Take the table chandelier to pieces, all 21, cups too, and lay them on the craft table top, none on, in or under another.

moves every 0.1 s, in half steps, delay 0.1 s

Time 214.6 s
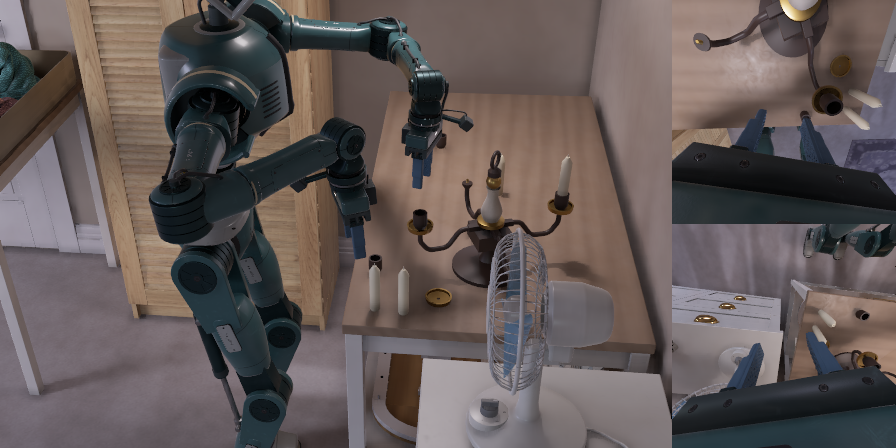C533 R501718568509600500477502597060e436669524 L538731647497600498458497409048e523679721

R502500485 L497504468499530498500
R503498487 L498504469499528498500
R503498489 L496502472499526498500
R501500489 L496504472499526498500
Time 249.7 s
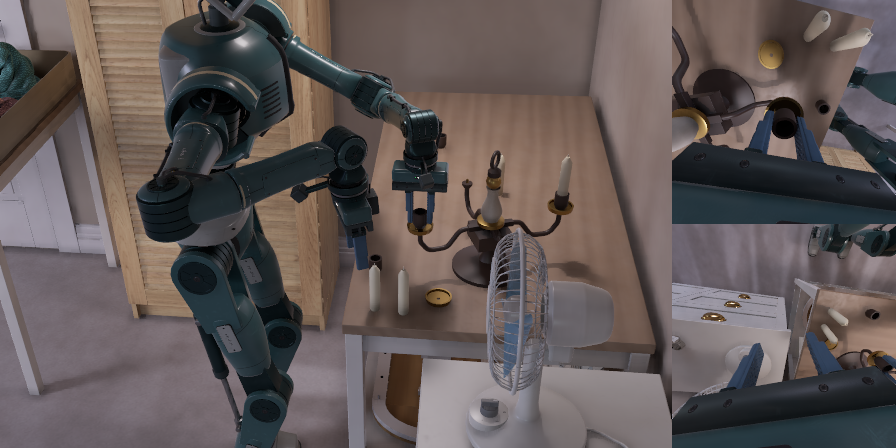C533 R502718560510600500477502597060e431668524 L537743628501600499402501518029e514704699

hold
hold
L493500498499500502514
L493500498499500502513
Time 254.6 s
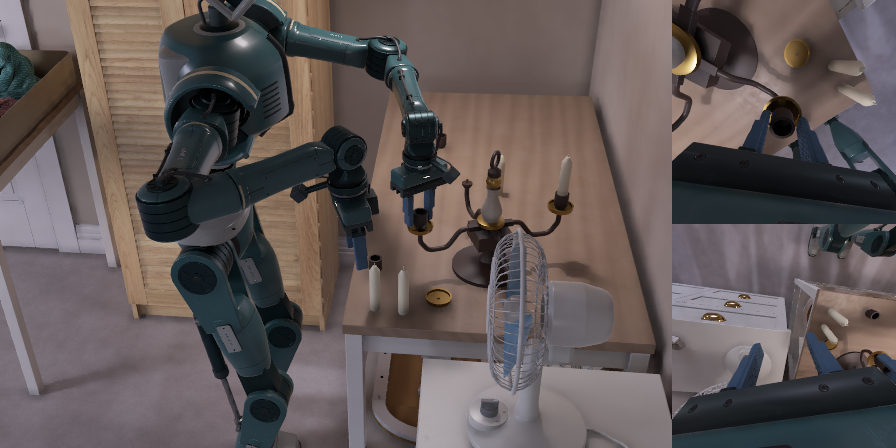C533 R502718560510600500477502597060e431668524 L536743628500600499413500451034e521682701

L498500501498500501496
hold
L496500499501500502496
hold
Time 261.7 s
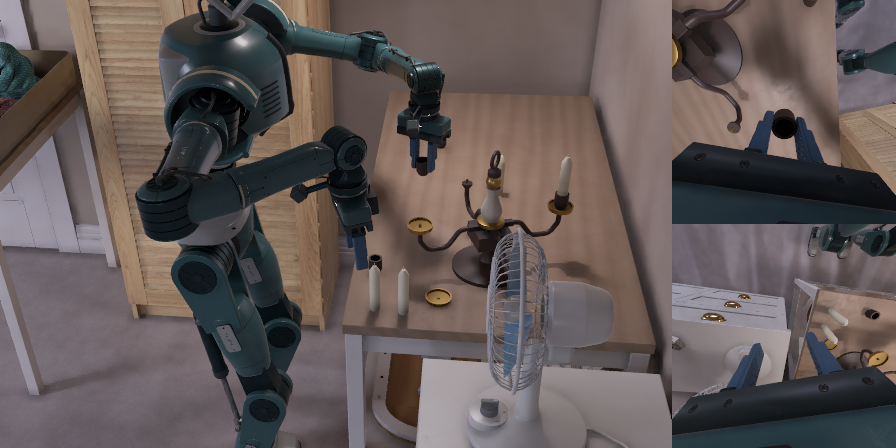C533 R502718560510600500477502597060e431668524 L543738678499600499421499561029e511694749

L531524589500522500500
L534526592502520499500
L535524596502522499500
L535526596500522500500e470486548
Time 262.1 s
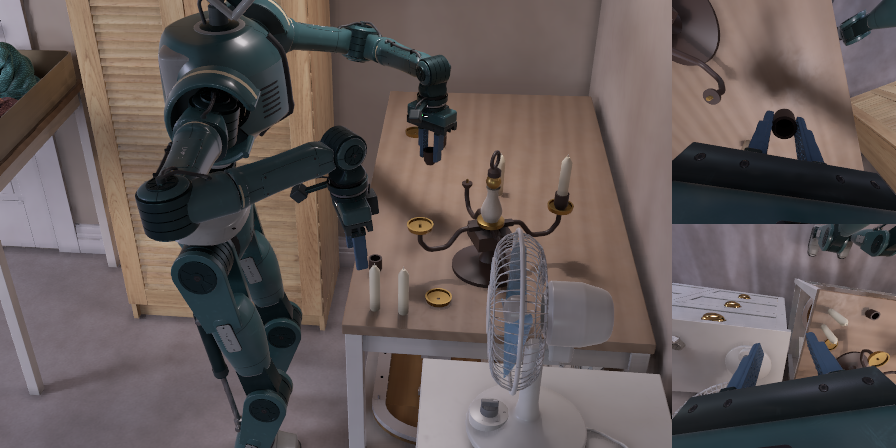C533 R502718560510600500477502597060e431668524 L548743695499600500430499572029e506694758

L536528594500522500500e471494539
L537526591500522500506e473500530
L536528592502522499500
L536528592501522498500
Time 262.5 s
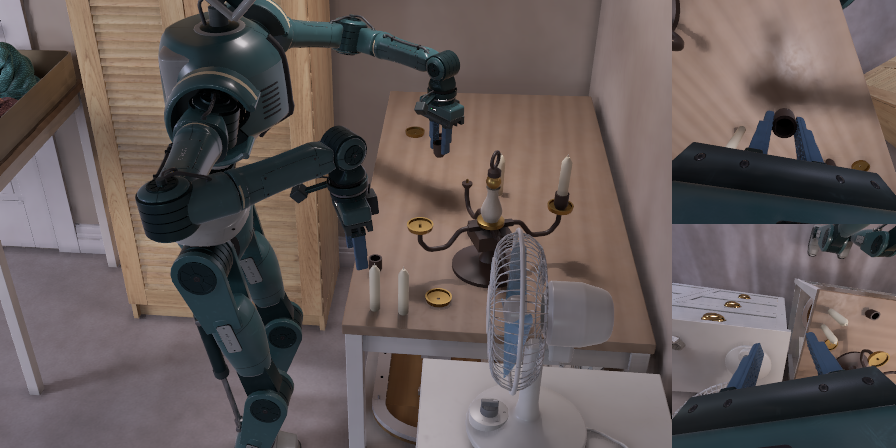C533 R502718560510600500477502597060e431668524 L556748715498600500443499582029e500693767

L534530592500522500500
L533526589500522500500
L533524590502522499500
L533524589502522499500
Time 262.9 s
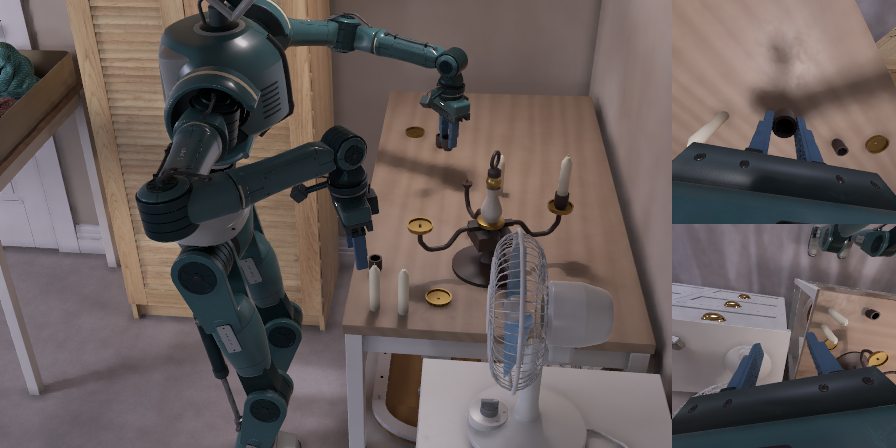C533 R502718560510600500477502597060e431668524 L564755737499600500459499591029e496692770

L531524583499520498500
L526522574499518498500
L524522564502516499500
L520526549502514499500
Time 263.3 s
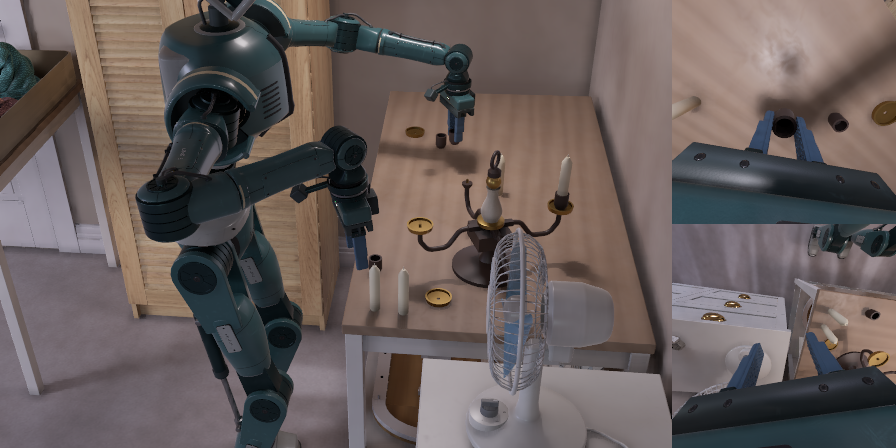C533 R502718560510600500477502597060e431668524 L570760754499600500472500596029e497693769

L516528535500510500500
L506532523
L501534512500502500500
L499532504
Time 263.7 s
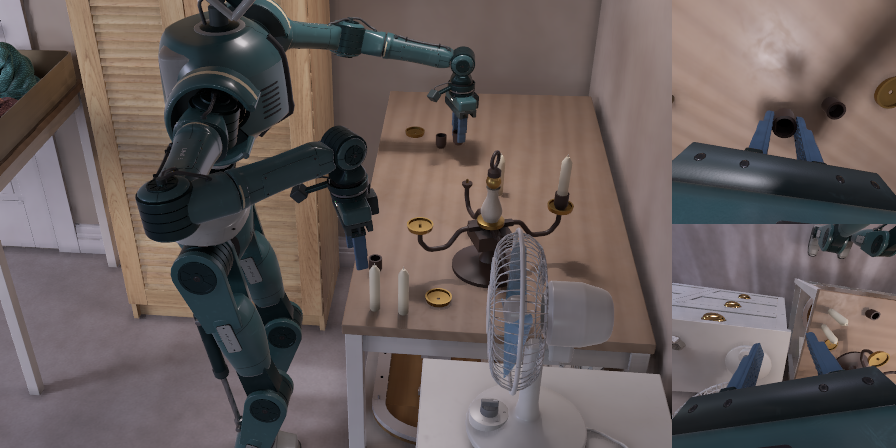C533 R502718560510600500477502597060e431668524 L572767761499600500478500598029e499696766

L500528500
L500522500
L499516502
hold
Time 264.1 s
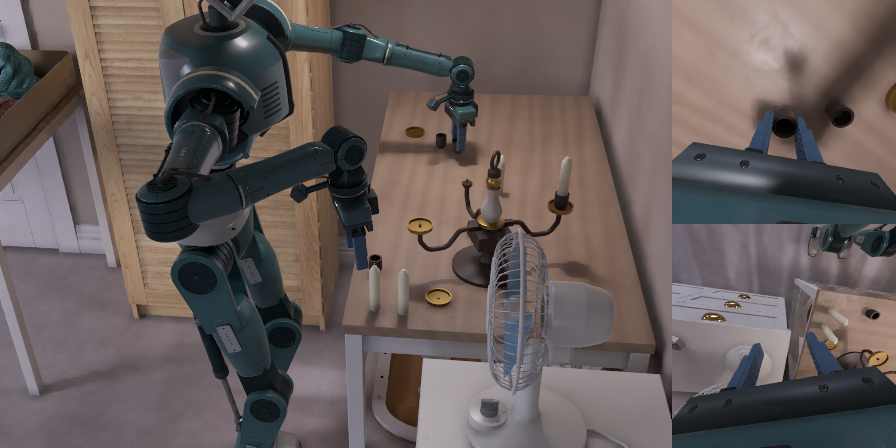C533 R502718560510600500477502597060e431668524 L572772762499600500478500598029e500697764

hold
hold
L500504500e502494499
L502510499
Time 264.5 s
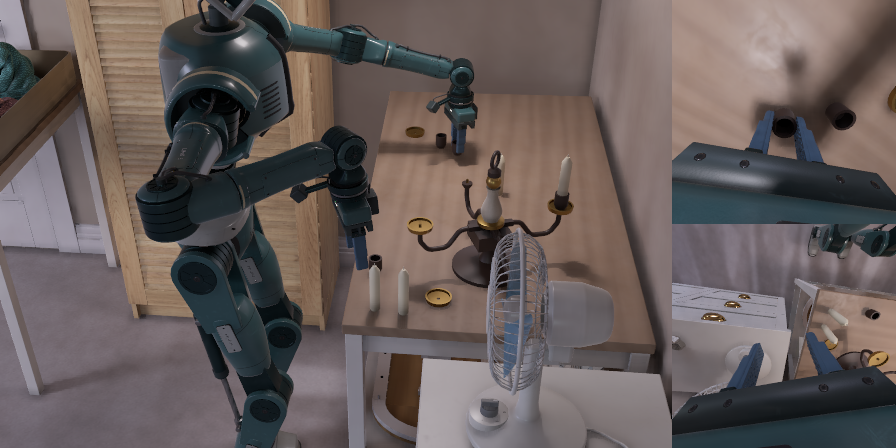C533 R502718560510600500477502597060e431668524 L572773762499600500478500598029e500697764

L501514498
L499516498
L501514502
L501510502
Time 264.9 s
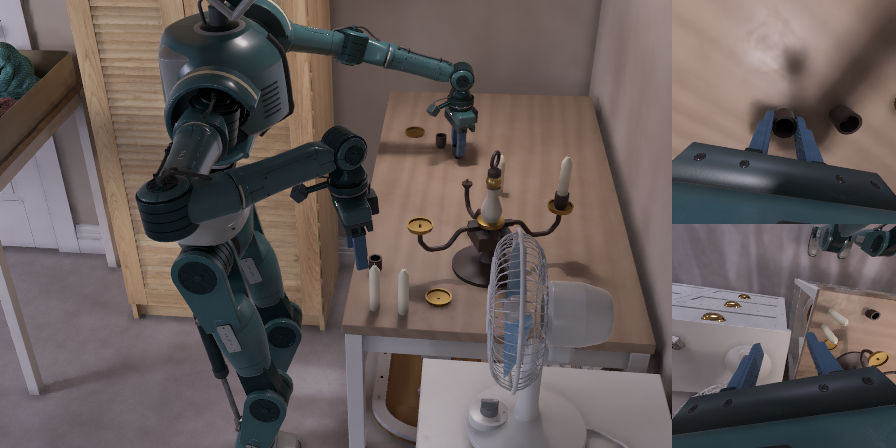C533 R502718560510600500477502597060e431668524 L572776761499600500478500598029e501698762

L500508500
hold
hold
L500510500500500500540
L500510500500500500540
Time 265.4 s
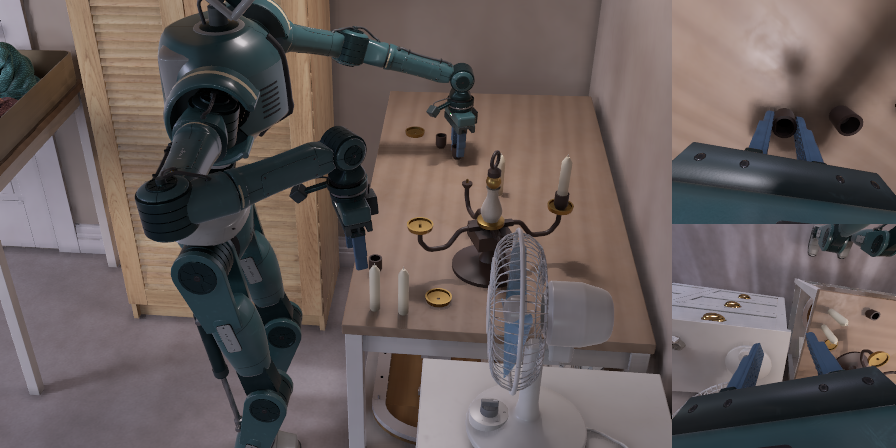C533 R502718560510600500477502597060e431668524 L572776762499600500478500598029e501698762

L500506500499500498540
L500498500501500498535
hold
hold
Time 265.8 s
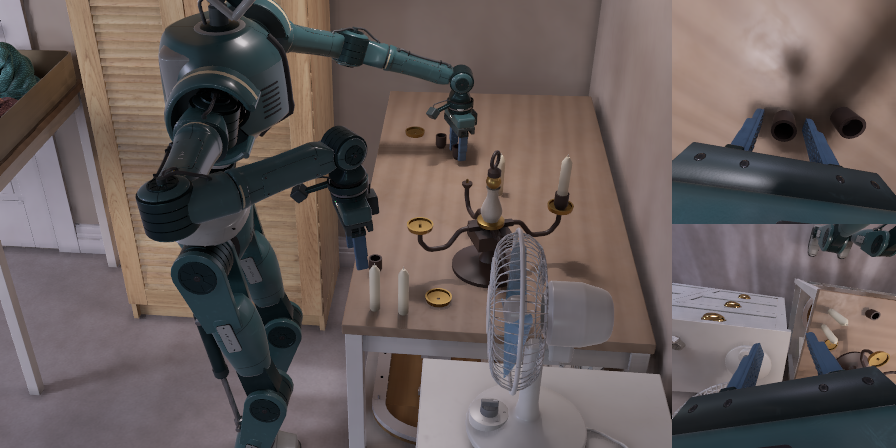C533 R502718560510600500477502597060e431668524 L572777762499600500478500598059e501699762

hold
hold
hold
hold
L500490500
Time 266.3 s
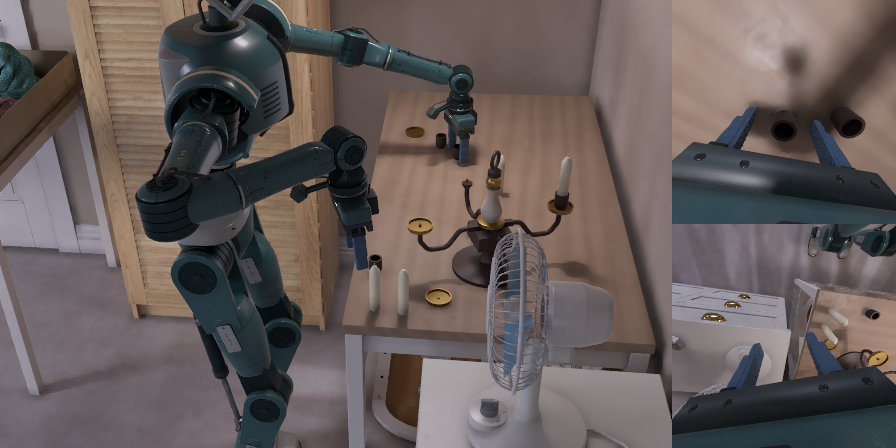C533 R502718560510600500477502597060e431668524 L572777762499600501478499598076e501699762

L500480500
L501468502
L500460500
L501452498
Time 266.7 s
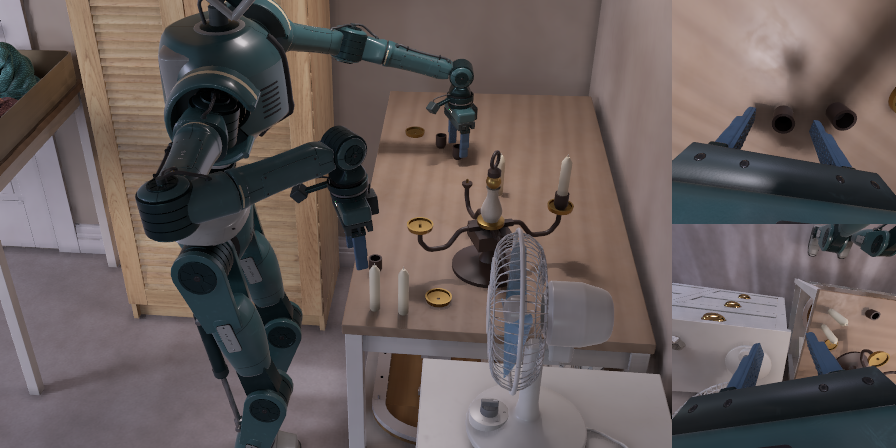C533 R502718560510600500477502597060e431668524 L573771762500600501478499598076e500696765

L498446494
L495444481498502501500
L488448464
L481458439500502500500
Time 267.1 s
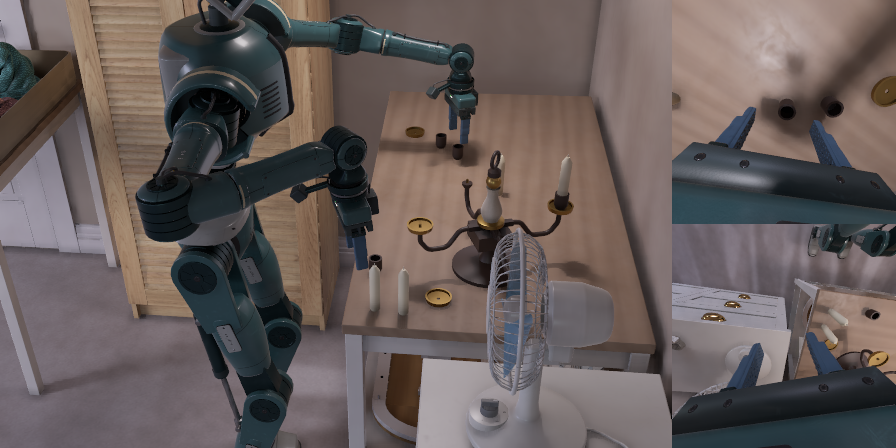C533 R502718560510600500477502597060e431668524 L571760758500600500479500598076e498692769

L474468420501502502500e492488510
L469474411501504502500
L469472409
L464476406498502501500
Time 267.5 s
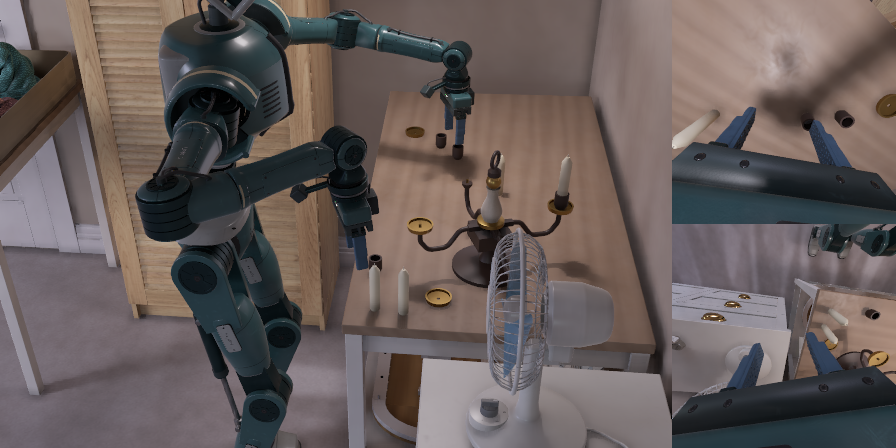C533 R502718560510600500477502597060e431668524 L566754742499600501481499598076e497691770

L463476404498504501500
L464476406
L467474410
L468474405500504500500e526498474
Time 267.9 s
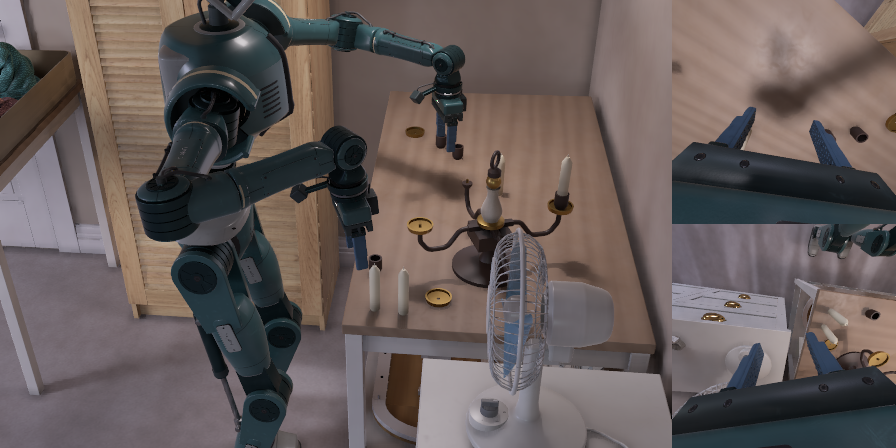C533 R502718560510600500477502597060e431668524 L559749722499600500483499598076e498691769

L470476407e531498469
L473476408e531502462
L471474408499502502500e532504458
L471474408498504501500e533502454
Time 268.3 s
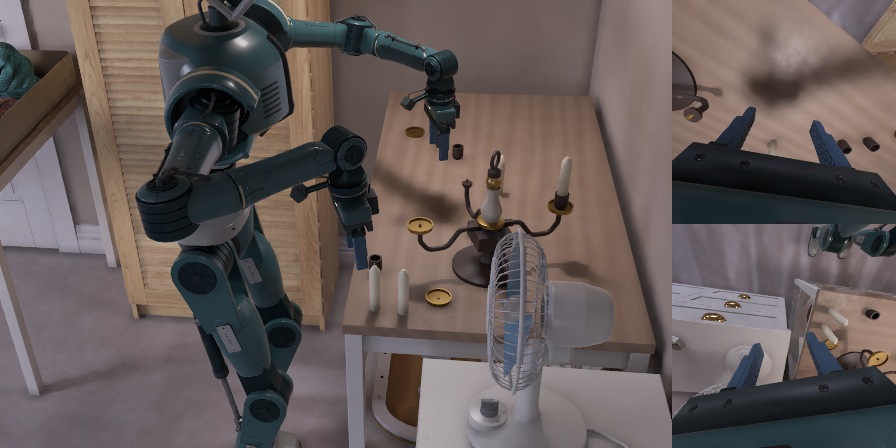C533 R502718560510600500477503597060e431668524 L551742700499600501485499599076e505692760

L469476409500504500500
L470480407
L472484404500502500500
L478492404
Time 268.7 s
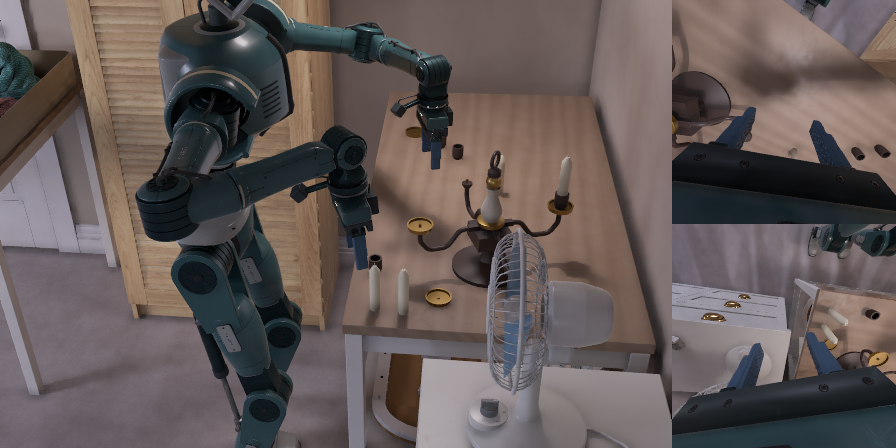C533 R502718560510600500477503597060e431668524 L545738680500600501487499599076e513693748

L482496403
L483498399
L483498399e522498415
L483500401e518496414
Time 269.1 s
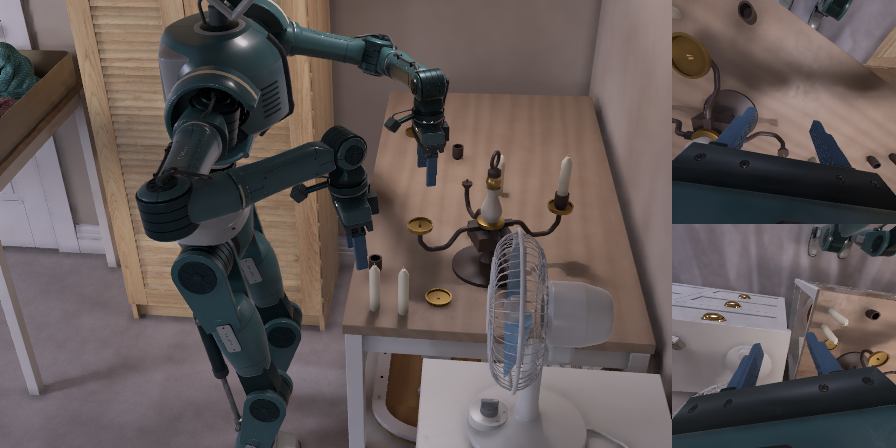C533 R502718560510600500477503597060e431668524 L541737659499600501487499599076e518694730

L487502406e513498418
L486502412e505498420
L485502415e502496423
L486504425
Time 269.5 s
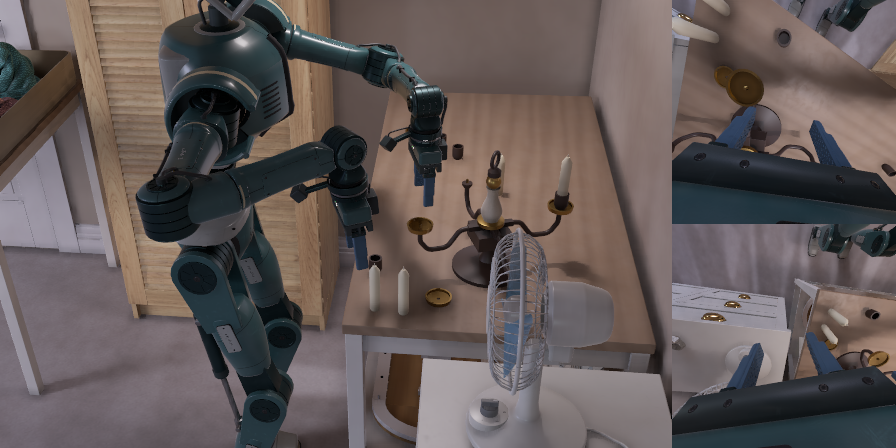C533 R502718560510600500477503597060e431668524 L538738639499600501487499599076e520693712

L486508435
L491512453
L495522466
L499530482
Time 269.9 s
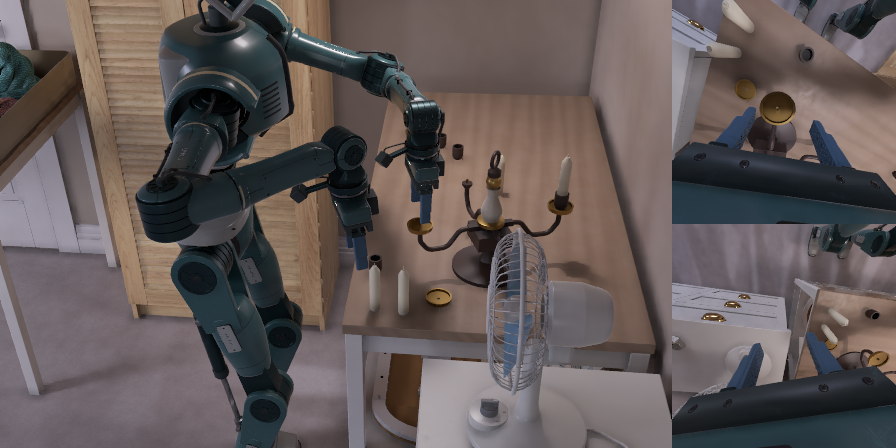C533 R502718560510600500477503597060e431668524 L536741628499600501487499599076e519694702

L500532492
L499532498
L498526501
L500520500
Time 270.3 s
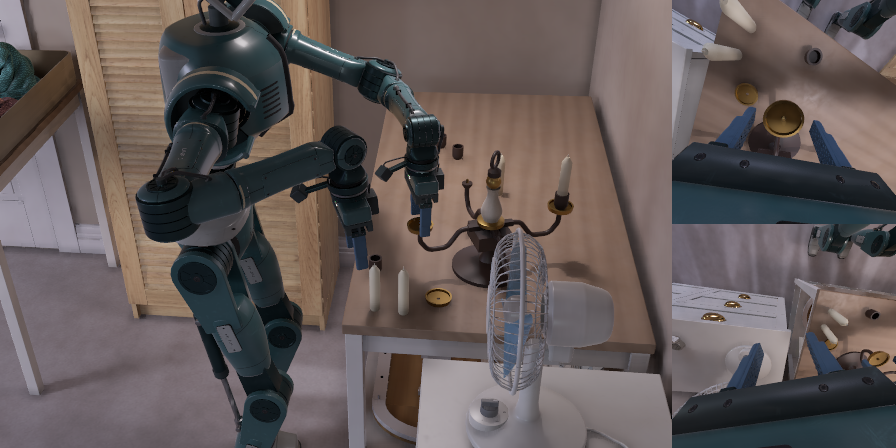C533 R502718560510600500477502597060e431668524 L536747627499600501487499599076e517697701

L500514500
L500508500
hold
hold
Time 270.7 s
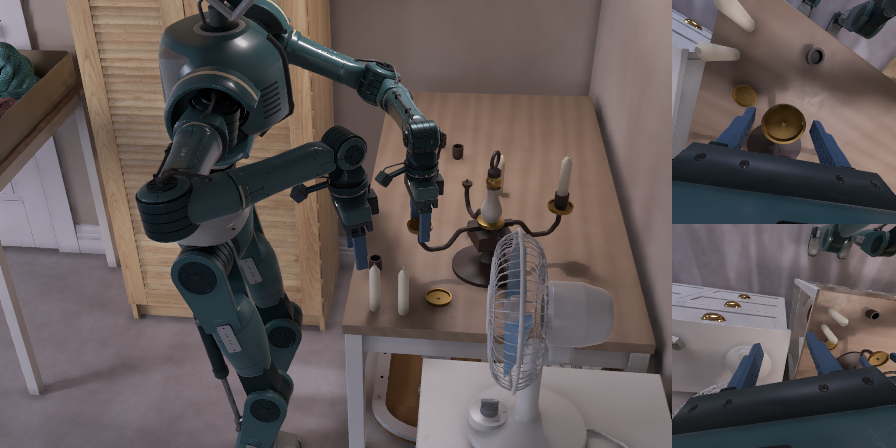C533 R502718560510600500477502597060e431668524 L536749627500600501487499599076e517698701

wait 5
L500500500500500500495
hold
L500500500500500500495
hold
L500500500500500500495
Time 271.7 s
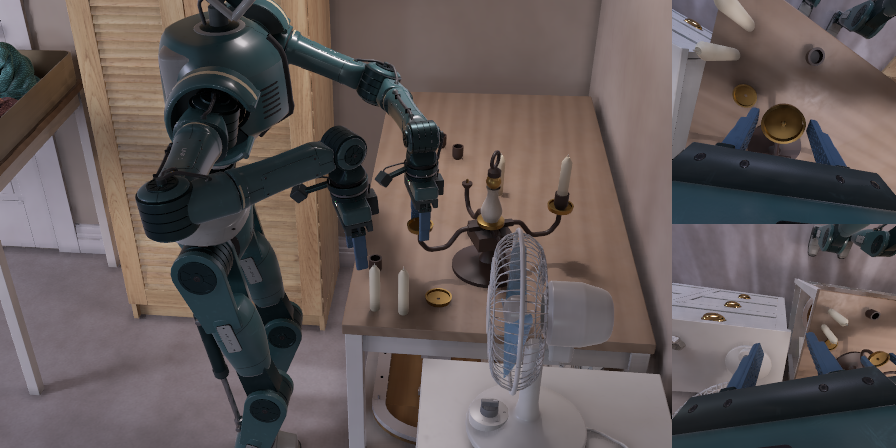C533 R502718560510600500477502597060e431668524 L536749627500600501487499599066e517698701

hold
L500500500500500500495
hold
L500500500500500500495
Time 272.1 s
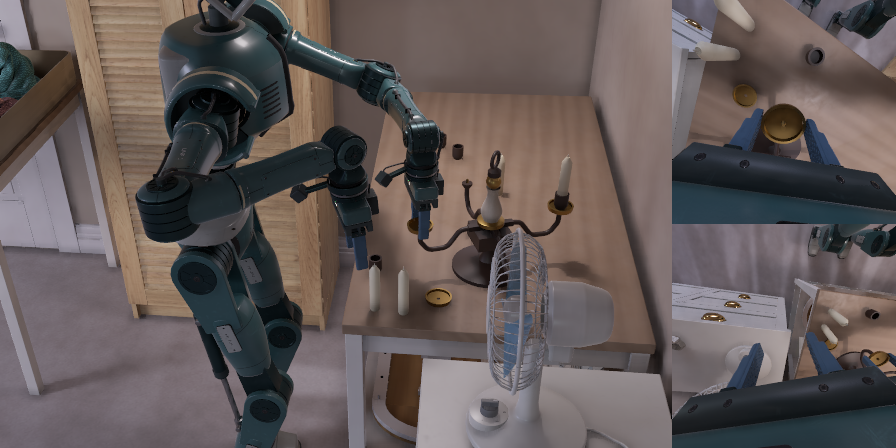C533 R502718560510600500477502597060e431668524 L536749627500600501487499599056e517698701

hold
L500500500500500500495
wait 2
L500488500
L500478500
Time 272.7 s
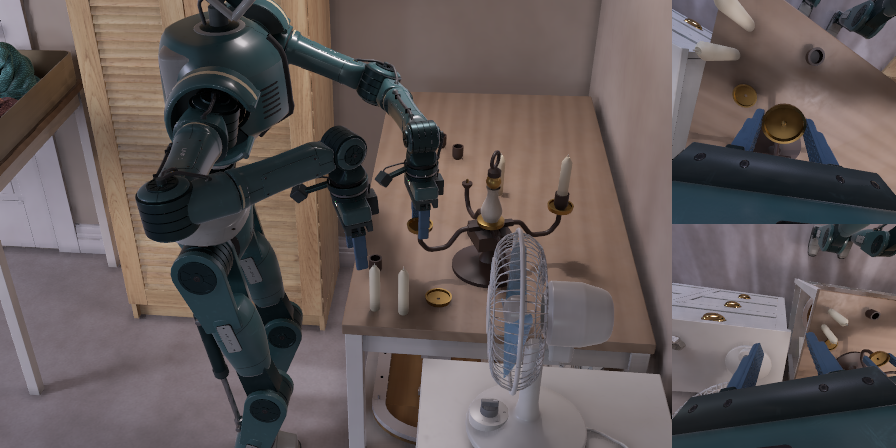C533 R502718560510600500477502597060e431668524 L536748627499600501487499599054e517697701

L500472500
L498478501
L498486501
hold
